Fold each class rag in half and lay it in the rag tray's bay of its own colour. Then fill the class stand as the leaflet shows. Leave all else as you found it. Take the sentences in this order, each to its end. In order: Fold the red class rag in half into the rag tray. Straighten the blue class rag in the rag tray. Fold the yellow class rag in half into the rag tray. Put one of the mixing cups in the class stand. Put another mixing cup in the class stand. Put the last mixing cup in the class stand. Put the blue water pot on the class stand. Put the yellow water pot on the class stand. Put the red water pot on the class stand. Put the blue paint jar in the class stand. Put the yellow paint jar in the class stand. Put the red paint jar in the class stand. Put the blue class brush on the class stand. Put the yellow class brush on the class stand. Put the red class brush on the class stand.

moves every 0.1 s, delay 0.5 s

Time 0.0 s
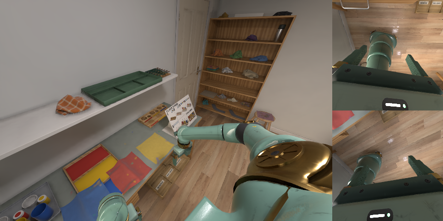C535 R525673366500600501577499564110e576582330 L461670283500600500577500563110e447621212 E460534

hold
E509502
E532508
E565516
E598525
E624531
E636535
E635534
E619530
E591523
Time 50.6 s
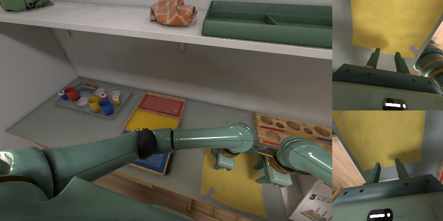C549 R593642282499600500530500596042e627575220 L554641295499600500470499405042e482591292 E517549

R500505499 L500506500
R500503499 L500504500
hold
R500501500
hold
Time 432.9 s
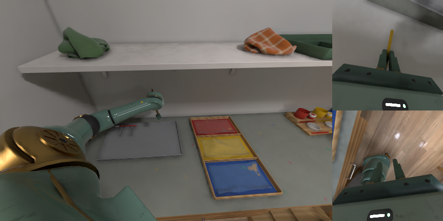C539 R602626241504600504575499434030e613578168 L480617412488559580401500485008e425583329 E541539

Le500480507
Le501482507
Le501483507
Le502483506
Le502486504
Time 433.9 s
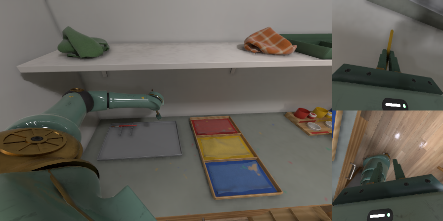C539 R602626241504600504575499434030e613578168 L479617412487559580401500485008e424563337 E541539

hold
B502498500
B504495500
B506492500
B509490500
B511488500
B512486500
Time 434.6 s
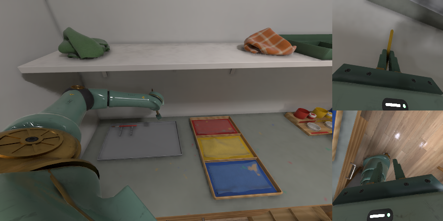C539 R602627241504600504575499434030e614578169 L480617412488559580401500485008e425562338 E541539

B514483500
B517480500
B519478500
B520477500
B522475500
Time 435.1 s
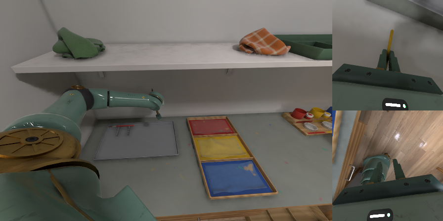C539 R602627241504600504575499434030e613578168 L480617412488559580401500485008e425562338 E541539

B523473500
B524471500
B526469500
B528468500
B529467500
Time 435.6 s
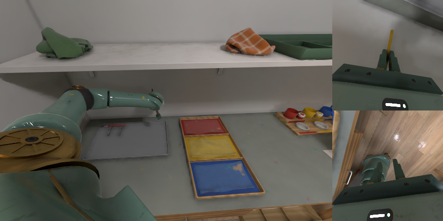C539 R602627241504600504575499434030e615578168 L480617412488559580401500485008e427562338 E541539

B529466500
B530465500
B531464500
B531463500
B531463500
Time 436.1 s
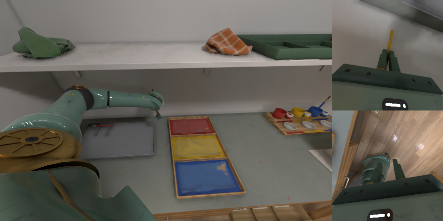C539 R602627242504600504575499434030e613578169 L480617412488559580401500485008e425562338 E541539

B532463499
B532463499
B531463500
B531463500
B531464500
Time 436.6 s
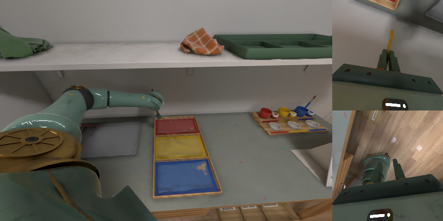C539 R602627241504600504575499434030e613578168 L480617412488559580401500485008e425562338 E541539

B530465500
B530465500
B529466500
B527468500
B526469500
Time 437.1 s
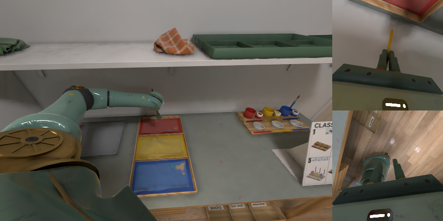C539 R602627241504600504575499434030e613578168 L480617412488559580401500485008e425562338 E541539

B525470500
B524472500
B523474500
B521476500
B519478500
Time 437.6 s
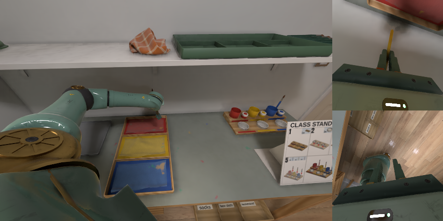C539 R602627241504600504575499434030e615578168 L479617412487559580401500485008e427562338 E541539

B517480500
B515482500
B513484500
B511487500
B509490500
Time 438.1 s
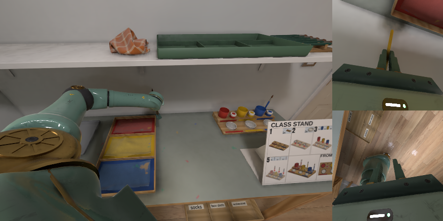C539 R602627241504600504575499434030e613578168 L479617412487559580401500485008e424562338 E541539

B507492500
B505494500
B503497500
hold
B502498500
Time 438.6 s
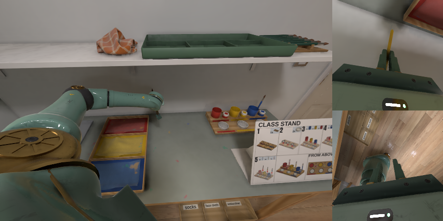C539 R602627242504600504575499434030e613578169 L479617412487559580401500485008e424562338 E541539

B504496500
B505495500
B507493500
B510490500
B512488500
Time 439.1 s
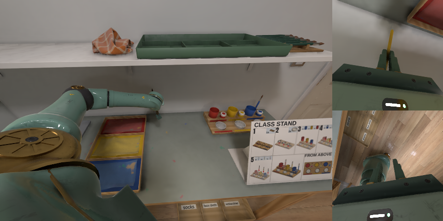C539 R602627241504600504575499434030e613578169 L479617412487559580401500485008e424562338 E541539

B513487500
B515485500
B517483501
B519481501
B520480500
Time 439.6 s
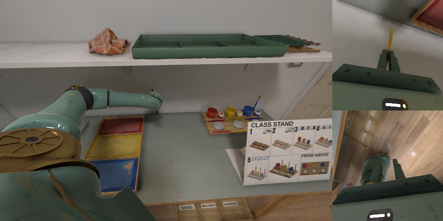C539 R602626241504600504575499434030e614578168 L480617412488559580401500485008e425562338 E541539

B522478500
B523477500
B524475501
B526474501
B527473500
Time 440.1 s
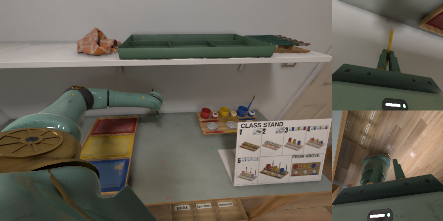C539 R602627241504600504575499434030e614578168 L480617412488559580401500485008e425562338 E541539

L500500500 B528472500
B529471501
B530470501
B531470500
B531469500
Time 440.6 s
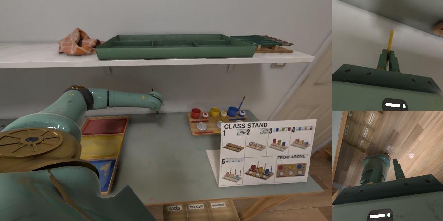C539 R602627242504600504575499434030e614578169 L480617412488559580401500485008e425562338 E541539

B531469501
B532469501
B532468500
B532468500
B532468501
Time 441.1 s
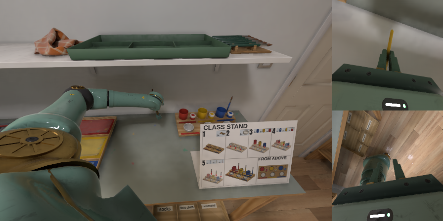C539 R602627242504600504575499434030e613578169 L480617412488559580401500485008e425562338 E541539

B531468501
B531469500
B531470500
B530470501
B529470501
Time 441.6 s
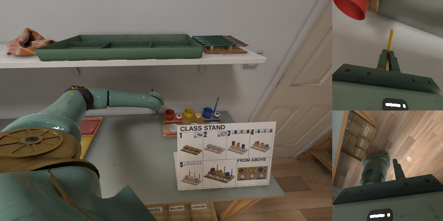C539 R602627241504600504575499434030e613578168 L479617412488559580401500485008e425562338 E541539

B528471500
B527473500
B526474501
B526475501
B524476500
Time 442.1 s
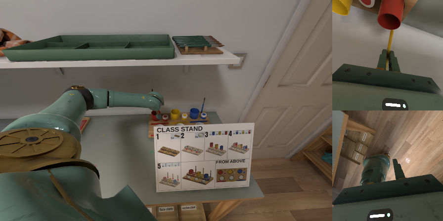C539 R602627241504600504575499434030e613578168 L479617412487559580401500485008e425562338 E541539

B522477500
B521479501
B520481501
B518482500
B516484500
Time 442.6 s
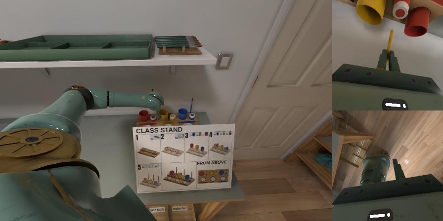C539 R602627241504600504575499434030e615578168 L480617412488559580401500485008e426562338 E541539

B514486500
B512488500
B510490500
B509491500
B507493500
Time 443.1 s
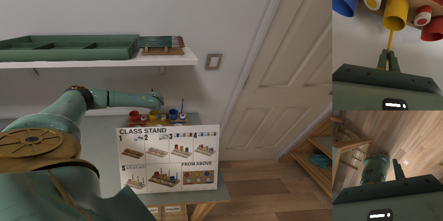C539 R602627241504600504575499434030e613578168 L479617412488559580401500485008e425561338 E541539

B504496500
B502498500
hold
hold
hold
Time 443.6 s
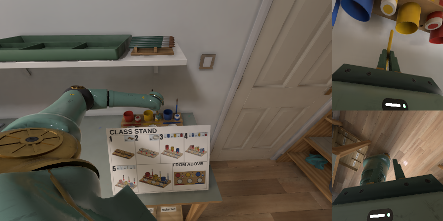C539 R602627241504600504575499434030e613578168 L480617412488559580401500485008e425562338 E541539

L503505506
L505510512500501500500
L507514514
L506516514500501500500
L504515509
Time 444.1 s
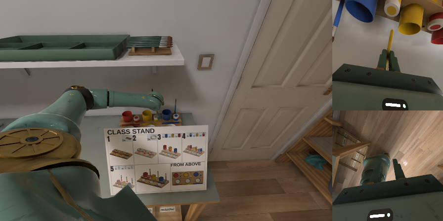C539 R602627241504600504575499434030e613578168 L480617412488559580401500485008e425562338 E541539

L501513503
L500511500
L499510500
L499508500
L500505500
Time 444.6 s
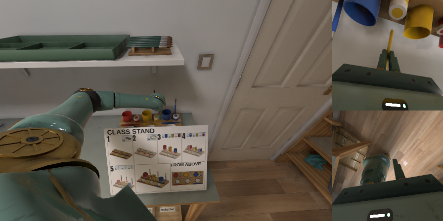C539 R602627241504600504575499434030e613578168 L482624419488559580401499486008e431566339 E541539

L500502500
hold
hold
L500502500
L500504500
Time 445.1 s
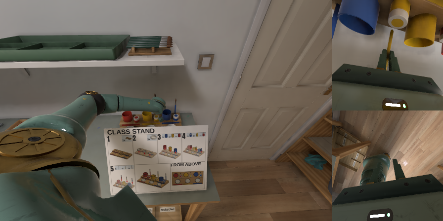C539 R602627241504600504575499434030e613578168 L482629419488559580401500486008e433568339 E541539

L500506500
L500507500
L500507500
L500506500
L500504499
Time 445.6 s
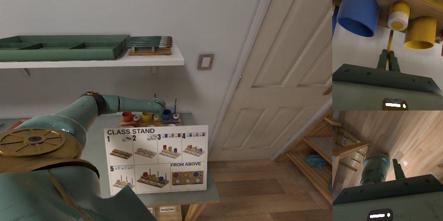C539 R602627241504600504575499434030e613578168 L482630419488559580401500486008e433568339 E541539

L500504499
L500503500
L500502500
hold
hold
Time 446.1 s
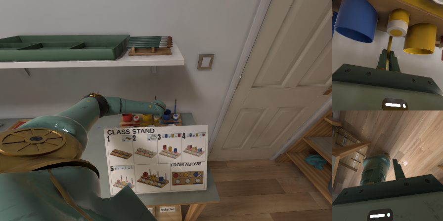C539 R602627241504600504575499434030e613578168 L483634419488559580401500486008e435570339 E541539

hold
hold
L500501500
L500504500
L500507499
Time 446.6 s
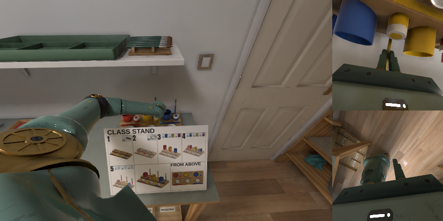C539 R602627241504600504575499434030e613578168 L483635419488559580401500486008e435571339 E541539

L499509499
L499510499
L500510499
L500508499
L500505499
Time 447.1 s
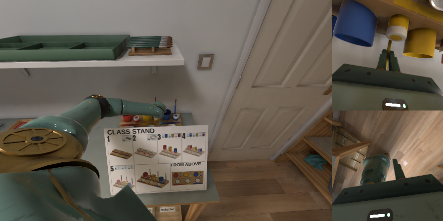C539 R602627241504600504575499434030e613578168 L483636420488559580401500486008e436571339 E541539

hold
hold
hold
L500501500500500500515
L500500500500500500510
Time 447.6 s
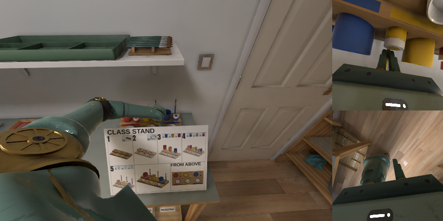C539 R602627242504600504575499434030e613578169 L483641420488559580401500486008e438574338 E541539

hold
hold
hold
L500498499
L500495495
L501492491
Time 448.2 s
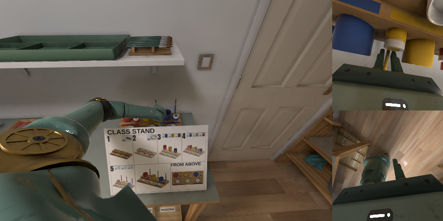C539 R602627241504600504575499434030e613578168 L483641419488559580401500486018e438574338 E541539

L502488487
L502484483
L501477479
L500473477500500500505
L499473479
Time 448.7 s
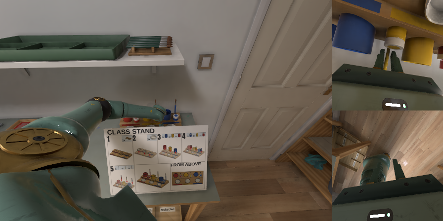C539 R602627241504600504575499434030e613578168 L483639417488558580401500486018e436573338 E541539

L499477484500500500497
L500487491
L500495497
hold
hold
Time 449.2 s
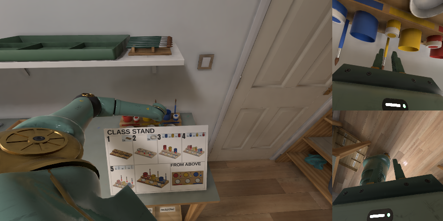C539 R602627241504600504575499434030e613578168 L484629408489558580401500486023e429569338 E541539

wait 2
B499501500
B497503500
B495505500
B492508500
B488512500
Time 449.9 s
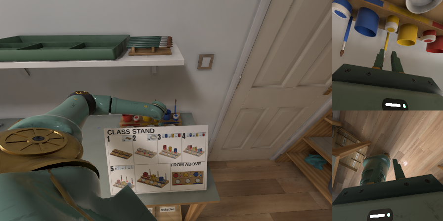C539 R602627241504600504575499434030e613578169 L483624404489559580401500486020e426566337 E541539

B485515499
B483517499
B480519500
B477522500
B475525499
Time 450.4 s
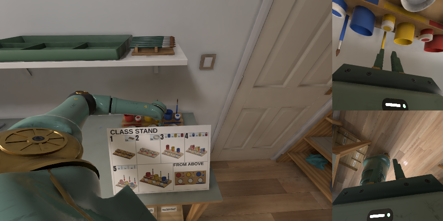C539 R602627241504600504575499434030e614578169 L483624404489559580401500486020e426566337 E541539

B472527499
B470529500
B469531500
B467532499
B466534499
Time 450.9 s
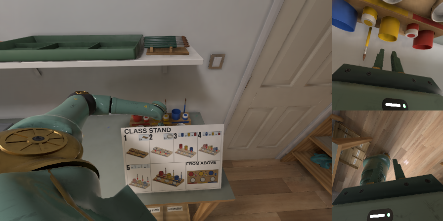C539 R602627242504600504575499434030e613578169 L483624404489558580401500486020e426566337 E541539

B464535499
B463536499
B463537500
B462537500
B462537499
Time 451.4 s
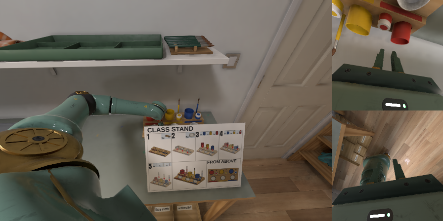C539 R602627241504600504575499434030e616578169 L483624404489559580401500486020e428566337 E541539

B462537499
B462537499
B463537499
B464536499
B464535500
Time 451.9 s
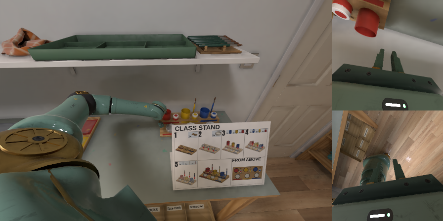C539 R602627241504600504575499434030e616578169 L483624404489559580401500486020e429566337 E541539

B465534500
B467532499
B469530499
B471529499
B473527500
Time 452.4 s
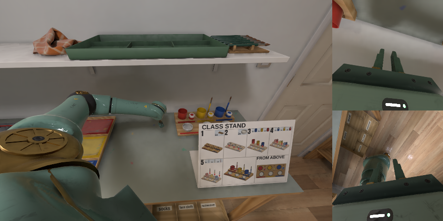C539 R602627241504600504575499434030e616578169 L483624404489559580401500486020e429566337 E541539

B475524500
B477522499
B480520499
B483517500
B485514500
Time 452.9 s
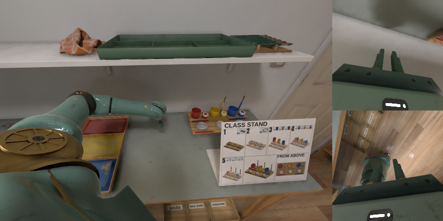C539 R602627241504600504575499434030e615578169 L483624404489559580401500486020e428566337 E541539

B488511500
B492509500
B495506500
hold
B498501500
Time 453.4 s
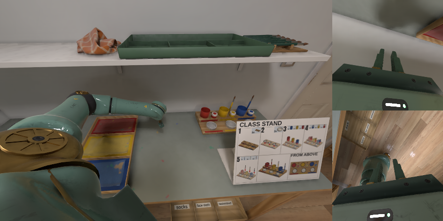C539 R602627241504600504575499434030e614578168 L483624404489559580401500486020e426566337 E541539

B497503500
B495506500
B493509500
B491512500
B488515500
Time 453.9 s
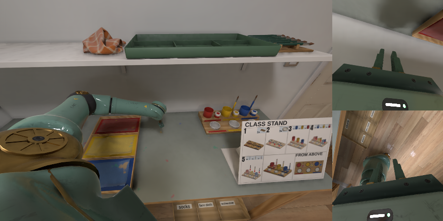C539 R602627241504600504575499434030e614578168 L483624404489559580401500486020e426566337 E541539

B486517500
B484519500
B482522500
B481525500
B479527500
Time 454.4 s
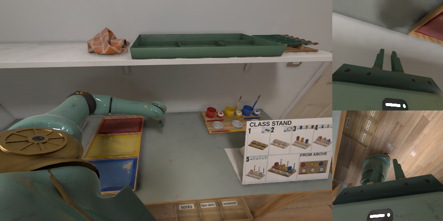C539 R602627241504600504575499434030e614578168 L483624404489559580401500486020e427566337 E541539

B477529499
B475531499
B473533500
B472535500
B471536500
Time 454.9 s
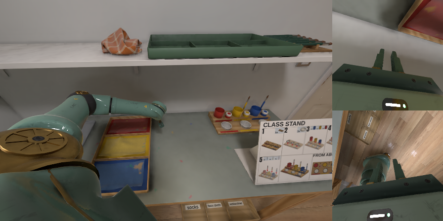C539 R602627242504600504575499434030e615578168 L483624404489558580401500486020e428566337 E541539

B470537500
B470538500
B469539500
B468540500
B467541500
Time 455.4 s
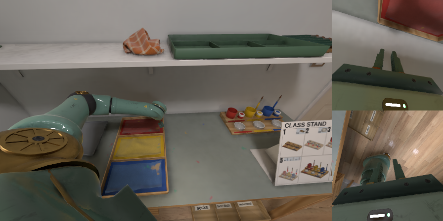C539 R602627241504600504575499434030e616578168 L483624404489559580401500486020e428566337 E541539

B467541500
B467541500
B467541500
B468541500
B468540500
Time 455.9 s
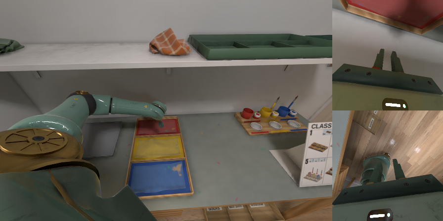C539 R602627241504600504575499434030e616578168 L483624404489559580401500486020e429566337 E541539

B468539499
B469539499
B470538500
B471536500
B472535500
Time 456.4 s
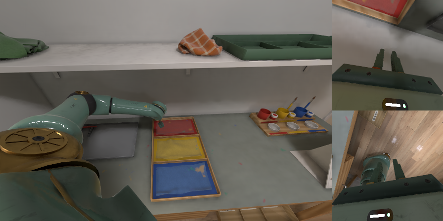C539 R602627241504600504575499434030e616578168 L483624404489559580401500486020e429566337 E541539

B473533500
B475531500
B476530500
B478528500
B480526500
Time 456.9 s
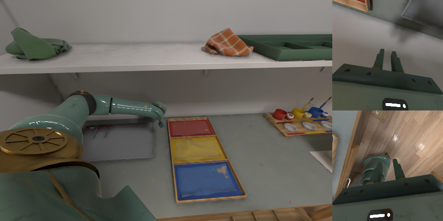C539 R602627241504600504575499434030e616578168 L483624404489559580401500486020e428566337 E541539

B481523500
B483520500
B486518500
B488516500
B490513500
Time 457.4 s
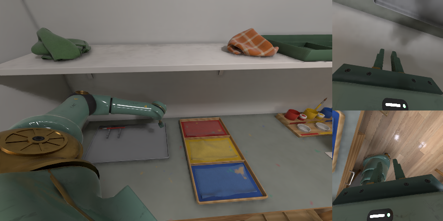C539 R602627241504600504575499434030e614578168 L483624404489559580401500486020e426566337 E541539

B492510500
B494507500
B496504500
hold
hold
